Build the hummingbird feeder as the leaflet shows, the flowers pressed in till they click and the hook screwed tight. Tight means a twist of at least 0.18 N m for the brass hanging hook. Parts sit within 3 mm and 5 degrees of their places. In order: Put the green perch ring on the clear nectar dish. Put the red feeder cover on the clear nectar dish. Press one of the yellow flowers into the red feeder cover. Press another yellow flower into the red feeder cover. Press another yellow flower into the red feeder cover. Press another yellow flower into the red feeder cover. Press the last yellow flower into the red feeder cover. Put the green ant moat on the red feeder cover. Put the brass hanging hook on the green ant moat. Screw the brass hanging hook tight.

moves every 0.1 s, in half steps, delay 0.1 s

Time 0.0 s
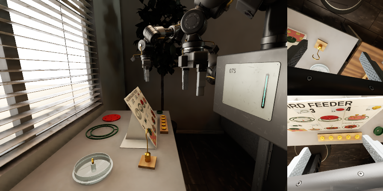C511 R504522476500600500493500600110e566443492 L542523368500600500508500400110e538447305

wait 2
R502500503
R505498509498502501500
R511498515497504502500
R515498522495504503500
R520502527495504503500e533508525
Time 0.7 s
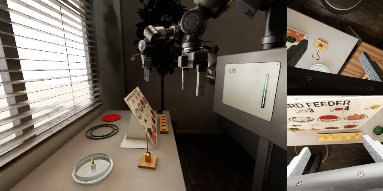C511 R505522477499600499494501600110e567444493 L541523368500600500508500400110e538447305

R522502531494506506500e539510528
R526504533491506505500e545516534
R530508536490506506500e549524541
R533514537487506505500e551532545
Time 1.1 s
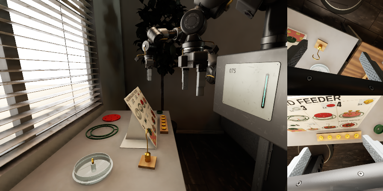C511 R509522483496600494497506600110e575446499 L541523368500600500508500400110e538447305

R533520534485506506500e555538547
R534524531485506506500e555546547
R535530524483504507500e554554550
R535538517481502507500e552562551
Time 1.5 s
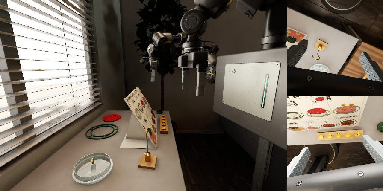C511 R516526490491598485501515599110e585454508 L541523368500600500508500400110e538447305

R532544507478498506500e547570549
R528550496476496507500e539580547
R521554484474492508500
R514558469474488508500
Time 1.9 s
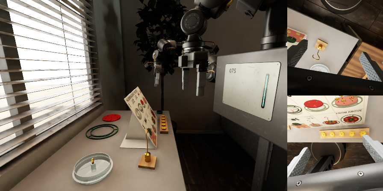C511 R522534492487595470499530595110e595468518 L542523368500600500508500400110e538447305

R506556455474484508500e505598536
R500554440474482508500e493602532
R495550427475478509500e480604525
R490544414476472511500e467598519
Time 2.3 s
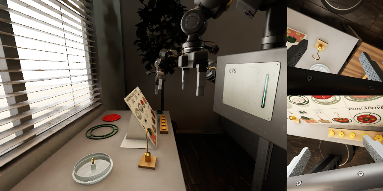C511 R524545484485587453488546588110e597487526 L542523368500600500508500400110e538447305

R486536404477468513500e452592509
R485528393479464512500e434586501
R484518387483460514500e424578495
R486510383486458515500e414562487
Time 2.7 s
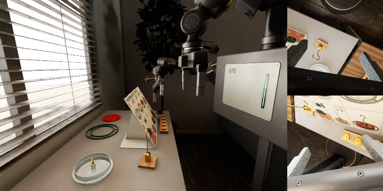C511 R521553465491577437466557575110e588506528 L542523368500600500508500400110e538447305

R490502381489456518500e407544482
R496494385494454517500e399528473
R501490389498452520500e399512466
R506486395502452520500e396492460
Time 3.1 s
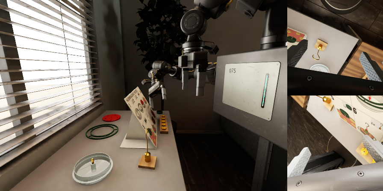C511 R519554442502572431440557557110e569516524 L541523368500600500508500400110e538447305

R511484403505452520500e401480453
R516484415509454520500e406466448
R520486426512454521500e414452446
R521488437516456521500e420436445
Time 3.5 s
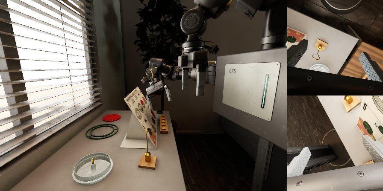C511 R521551423515575436418545534110e549513516 L541523368500600500508500400110e538447305

R521488449519458521500e428430440
R519490461522460522500e438424441
R517492474524464521500e452418440
R513494483524468521500e464414442
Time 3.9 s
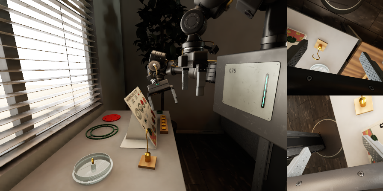C511 R526549412520586454404527510110e533495501 L541523368500600500508500400110e538447305

R511494491525470520500e472414443
R509494499524474518500e483416443
R506494506524476518500e490422446
R503494510523480517500e497426451
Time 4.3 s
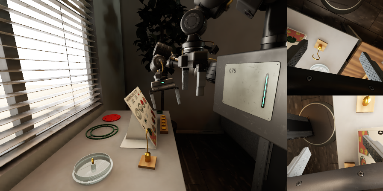C511 R528548410516594470401515496110e529482492 L541523368500600500508500400110e538447305

R501492513523482517500e502428451
R499492514521486513500e506436458
R497492515519488512500e510442462
R497494515518490511500e510450465
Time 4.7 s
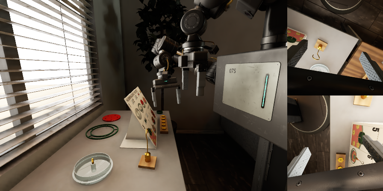C511 R528547413507599488401505485110e530466482 L542523368500600500508500400110e538447305

R497492515515492510500e509460472
R498492513511494507500e509470479
R497494511509496504500e507476484
R497498506506498503500e505484488
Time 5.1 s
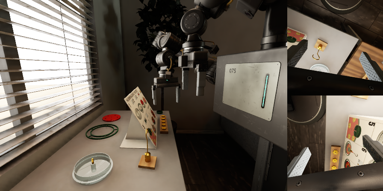C511 R527545416501600498402501480110e532459477 L542523368500600500508500400110e538447305

hold
R500500500
hold
hold
R480492489500500500460
